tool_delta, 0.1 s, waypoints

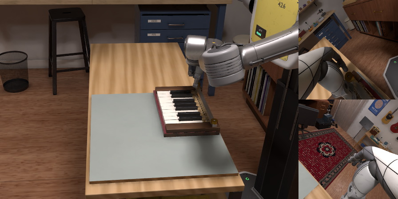R -98 218 1447, 0 100 0, -93 0 -37, 104, tips 9 -10 133, 25 112 135, 7 113 135, -11 113 131. L 219 747 1405, 0 100 -3, -18 -3 -98, 21, tips 16 -26 122, 17 -77 124, 7 -47 76, -11 -43 69. Camera 810, 2 51 86, 100 -3 0

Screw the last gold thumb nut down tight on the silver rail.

R502500500500500500500 L501499499503500448497t500497500i500502500m500501504r500500501
